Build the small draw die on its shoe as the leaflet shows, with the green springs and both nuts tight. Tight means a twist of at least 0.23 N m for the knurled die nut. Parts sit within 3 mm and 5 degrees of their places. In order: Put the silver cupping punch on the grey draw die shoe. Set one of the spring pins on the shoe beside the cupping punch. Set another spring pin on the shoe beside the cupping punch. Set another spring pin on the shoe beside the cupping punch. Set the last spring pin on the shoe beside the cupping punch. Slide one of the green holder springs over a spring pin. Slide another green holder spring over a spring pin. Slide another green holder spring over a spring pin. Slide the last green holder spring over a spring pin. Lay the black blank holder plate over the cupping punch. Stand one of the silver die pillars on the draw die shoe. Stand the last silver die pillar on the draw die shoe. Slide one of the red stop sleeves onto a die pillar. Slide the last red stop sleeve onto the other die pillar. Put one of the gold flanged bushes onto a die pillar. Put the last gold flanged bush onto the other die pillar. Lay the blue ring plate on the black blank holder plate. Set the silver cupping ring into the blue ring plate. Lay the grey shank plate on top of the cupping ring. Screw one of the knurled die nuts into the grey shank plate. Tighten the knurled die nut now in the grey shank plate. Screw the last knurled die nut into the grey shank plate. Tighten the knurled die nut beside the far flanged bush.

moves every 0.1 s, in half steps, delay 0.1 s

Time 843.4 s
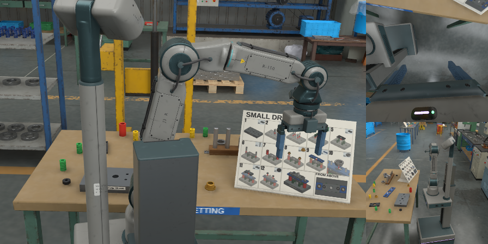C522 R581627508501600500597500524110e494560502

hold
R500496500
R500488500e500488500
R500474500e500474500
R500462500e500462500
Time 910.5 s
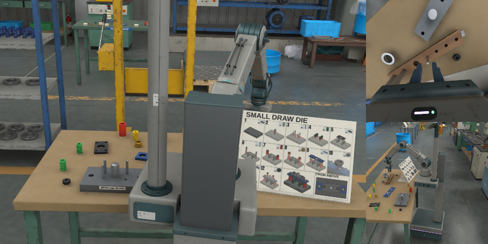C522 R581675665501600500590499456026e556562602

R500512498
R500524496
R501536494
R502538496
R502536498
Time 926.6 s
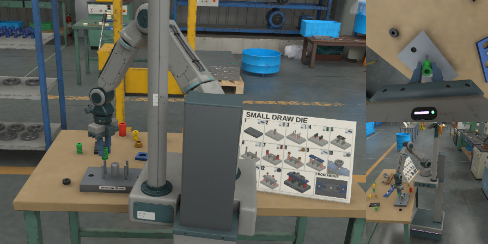C522 R427674596501600501559499581024e474546575

R502518500
R502524500
R502532500
R500538500
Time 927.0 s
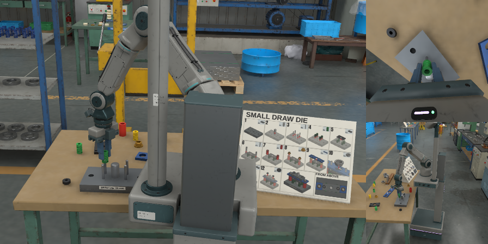C522 R428679596501600501559499581024e472549577

R500538500
R500534498
R500528498
R500522500
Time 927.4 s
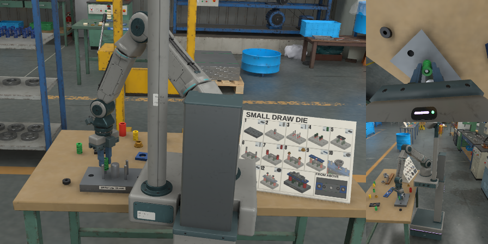C522 R428686596501600500559499581024e469553578

R502516500
R502510500
R500504500
hold
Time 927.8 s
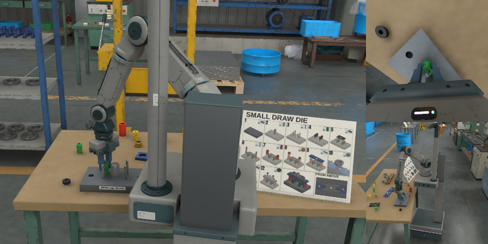C522 R428689596501600501559499581024e467555579

hold
R500502500500502500514
R500502500500502500510
R500502500500500500500
hold
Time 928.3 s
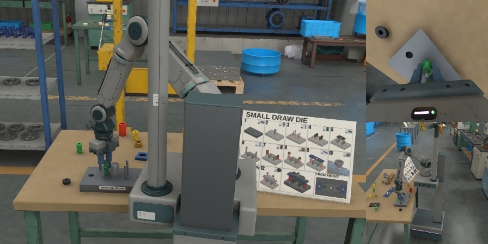C522 R428689596501600500559499580024e467555579

hold
hold
R500500500
hold
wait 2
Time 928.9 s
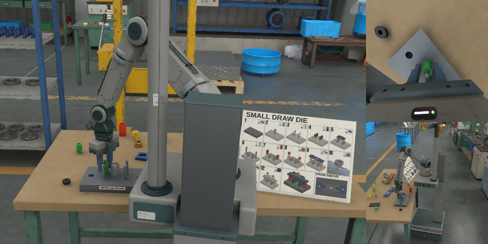C522 R428690596501600500559499581034e467556579

R502476500
R502452502
R500438500
R502440502
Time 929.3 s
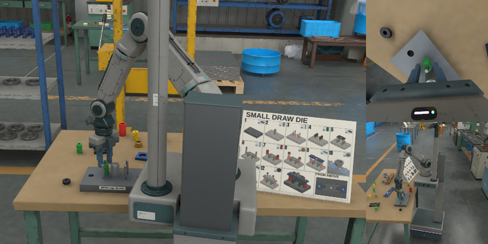C522 R428682596500600501559499581034e471550577

R510450519500504500500
R522460542500508502500
R537472569502514502500
R544480586502518504509
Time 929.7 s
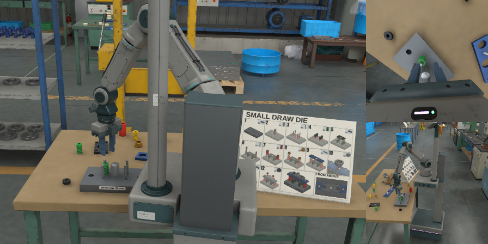C522 R431673602500600501562500578034e476546577

R551492592502520504500
R553500595502522504500
R553502597504522504500
R554500599504520504500
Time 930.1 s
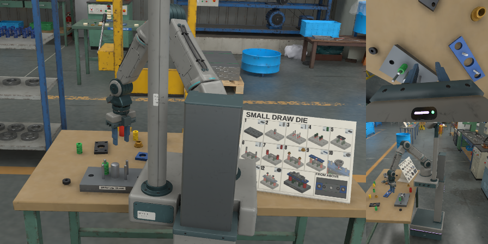C522 R442672624497600504575500566043e486547586

R555504597504520504500
R555508595504520502500
R551508598504520502500
R549508598504520502500
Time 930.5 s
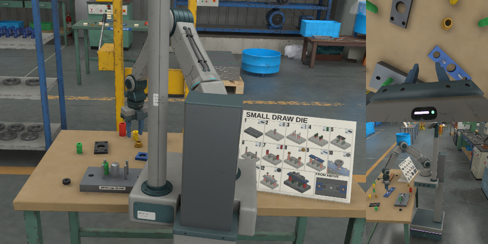C522 R453673645496600507584500555043e493552594

R551508598506520503500
R553508595506518503500
R555508595506518501500
R557506595506520501500
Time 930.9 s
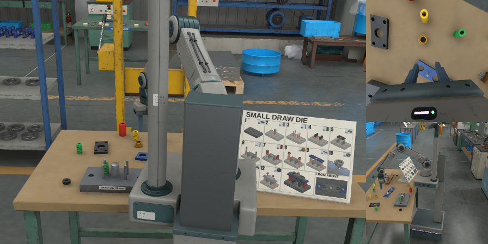C522 R463675663495599510590500544043e497557600

R555506595504520502500
R553508593504518502500
R548514582506516501500
R543518568506514501500
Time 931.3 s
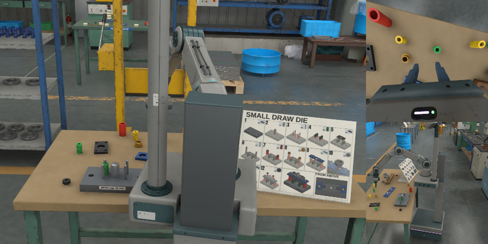C522 R475677685496599514595499530043e503570610

R531526549504512502500
R517532533502508502500
R507530515502504500500
R503518506
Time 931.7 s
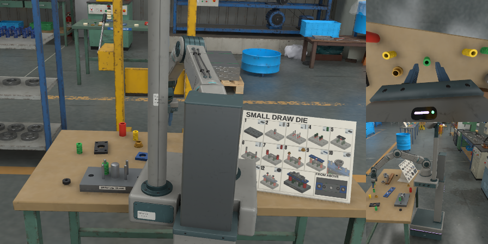C522 R479683692496599516597500524043e505577613

R500508500
hold
hold
hold
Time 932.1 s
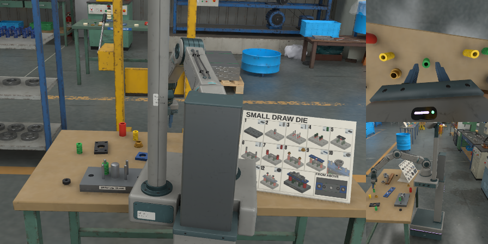C522 R480684692497599517597499524043e505579614

R498510498
R498524496
R498534496
R498536498
R498534500
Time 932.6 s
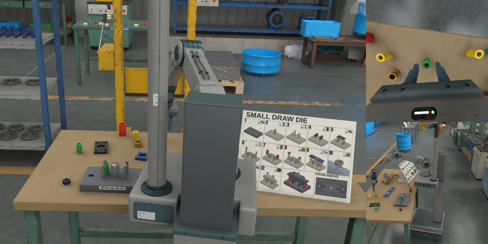C522 R479689692497599517597499524043e504582615

R500530500
R500524500
R500518500
R498512502
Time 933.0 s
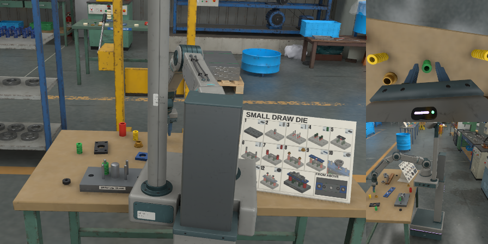C522 R479695692497599517597499524043e503586616

R498508502
hold
hold
R502500498500500500460
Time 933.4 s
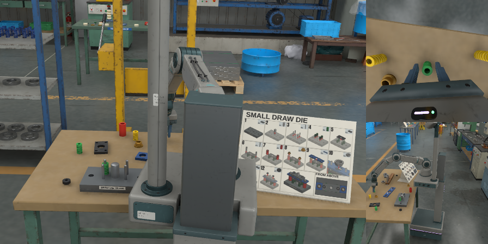C522 R479697692497599517597499524043e503587617

R502500500500500500460
R500500500500500500460
hold
hold
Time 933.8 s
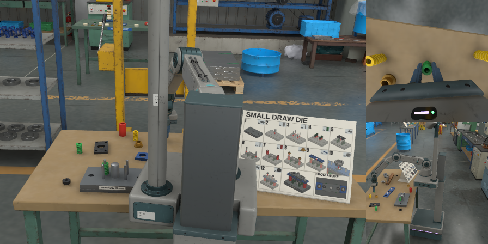C522 R479697692497599517597499524023e503587617

hold
R500490500
R500480500
R500468500
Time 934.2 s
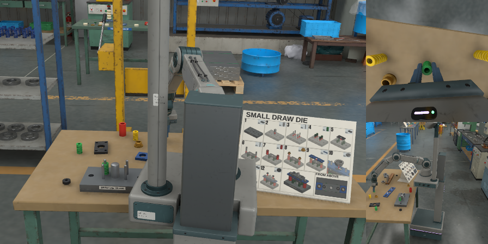C522 R479696692497599517597499524023e503587616

R500460498
R500462500
R502474498
R502488500
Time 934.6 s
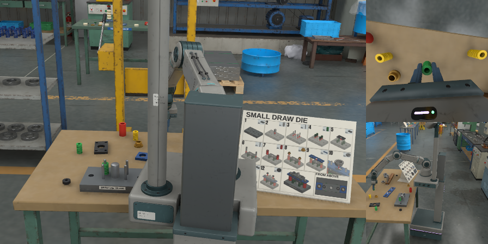C522 R479689692497599517597499524023e504582615

hold
hold
hold
R497488484500504500500
R491476467500506500500
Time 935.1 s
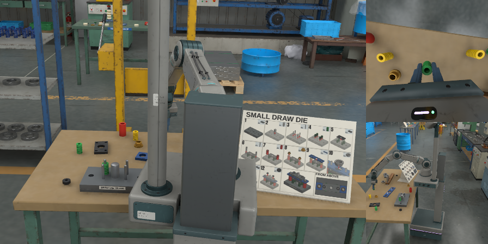C522 R479688692497599517597499524023e503579614

R482466441500510500500
R476468420500516500500
R469474408500518500500
R467478405500518500500
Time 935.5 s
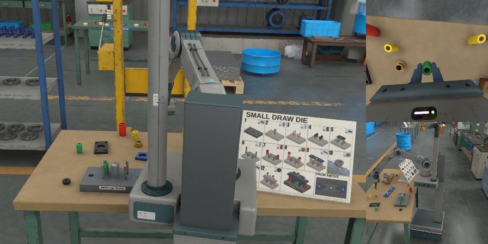C522 R475682678498598518599499514023e498565606

R467482401498520500500
R468484399498520500500
R468480397500520500500
R468476397500520498500
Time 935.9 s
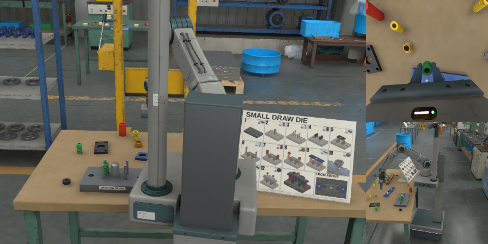C522 R467678657500598517600500500023e489553593

R466478397498520498500
R466482399498520500500
R467484401500520500500
R466482399500520500500
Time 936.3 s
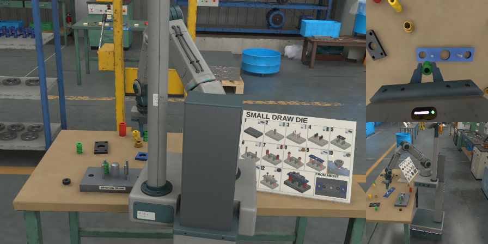C522 R460674636503598517599500485023e480544578

R466480397500520500500
R466478399500520500500
R467478405498522498500
R469480410498522498500
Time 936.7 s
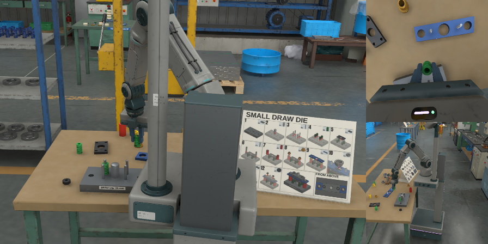C522 R454670617505598517596500473023e475539565

R476486420500518500500
R482494431500514500500
R487508449500512500500
R491522469500510500500
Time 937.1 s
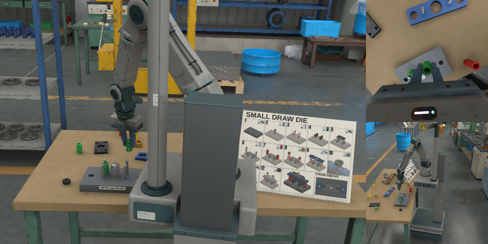C522 R448667599508598516591499459023e470536550

R497524486
R500518496
hold
R500502502
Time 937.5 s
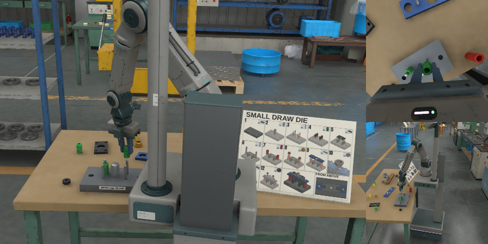C522 R447671596508598515590499456023e467538550

hold
hold
R500506498
R500512498
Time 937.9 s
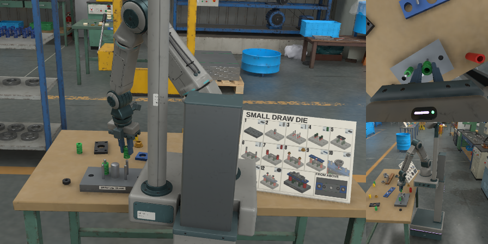C522 R447672596508598515590500456023e467539550

R500514500
R500510502
R500510502
R500510502
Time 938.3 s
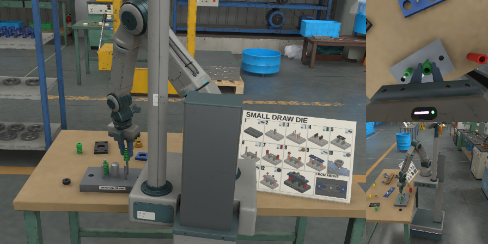C522 R447674596508598515590499456023e465540552

R500516502
R500522502
R500532500
R500538498
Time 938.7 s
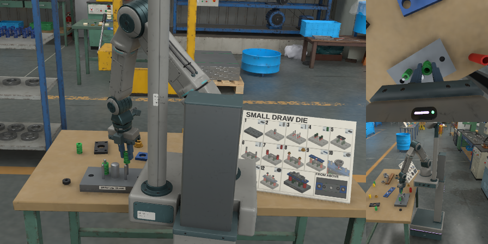C522 R447678596508598515590500456023e462544554

R502538498
R502532500
R502526500
R502522500
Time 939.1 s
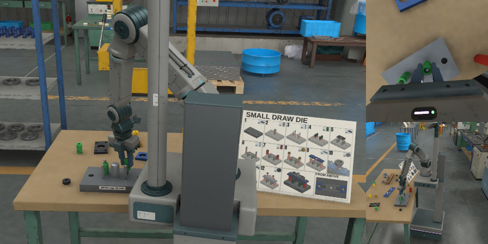C522 R447685596508598515590499456023e459548556

R500516500
R500512500
R500506500
hold
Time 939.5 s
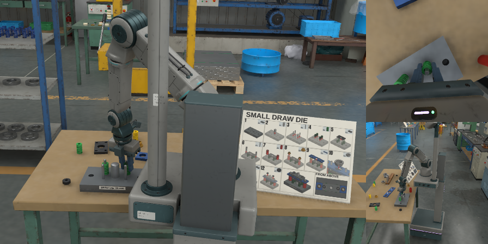C522 R447689596508598515590499456023e457551558

hold
R500500500500500500515
R500500500500500500510
hold
hold
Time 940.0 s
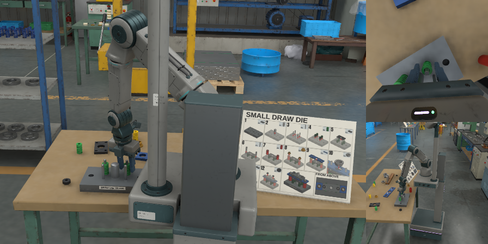C522 R447690596508598515590499456034e457551558

hold
hold
R500478500
R500456500
R500438500
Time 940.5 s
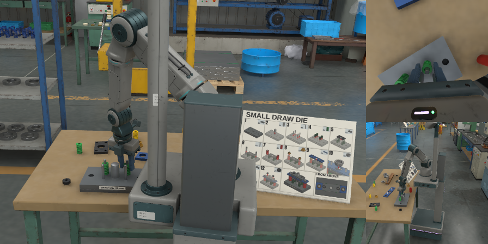C522 R447685596508598515590500456033e459548556

R498436502
R484446518502494498500
R467462535502486498500
R442480562504478498500
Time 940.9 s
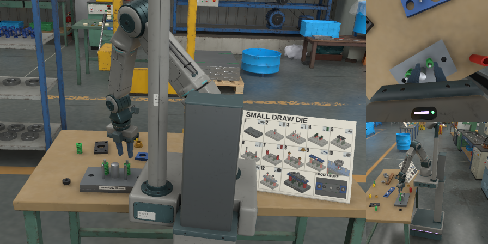C522 R445675598508598516591499459033e464542552

R421490584506470497509e483530538
R408498595508464497500
R403502598508458499500
R400506594508452499500
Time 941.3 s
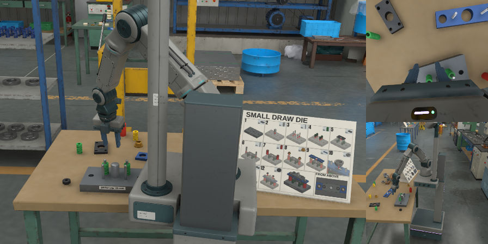C522 R426673618505597523599499485042e460550561

R400510590508448501500
R402514590508442503500
R406516591508438503500
R414514588508438503500
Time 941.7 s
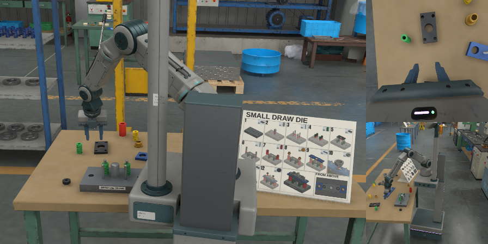C522 R405676637494596528597499525042e458563575

R421512580506442503500
R432512567504448504500
R445516553504456504500
R459524534505466506500
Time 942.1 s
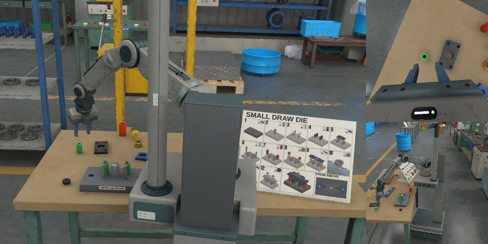C522 R392678651482595526581499559042e460578589

R474530519502474504500
R487528509502484502500
R495520507
R498510500500498502500
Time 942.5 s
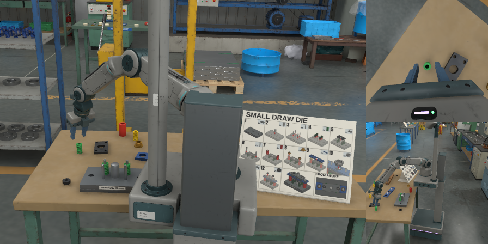C522 R388684655478594525573499569042e460585592

R500502498
hold
hold
R502510498
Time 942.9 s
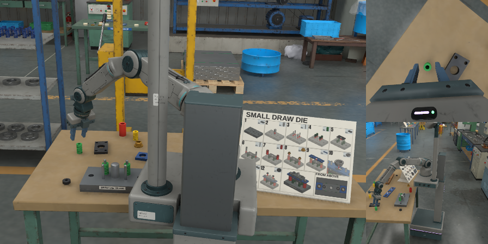C522 R388684654477594525572499569042e460586593

R506522497
R506532497
R504536498
R502532498
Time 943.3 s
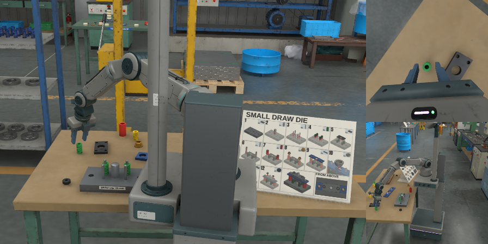C522 R389690654477594525572499569042e460589593

R500526498
R500522500
R500518500
R500512500
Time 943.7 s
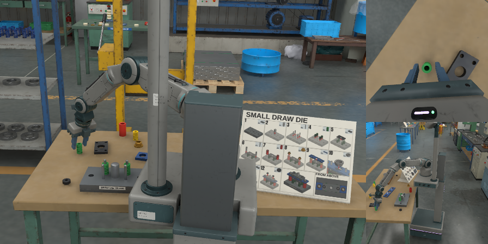C522 R389695654477594525572499569042e459592594

R500506500
R500502500
hold
R502500500500500500460
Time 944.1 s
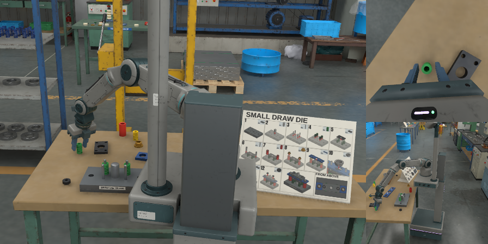C522 R389696654477594525572499569042e459593594

R502500500500500500460
R500500500500500500466
hold
hold
hold
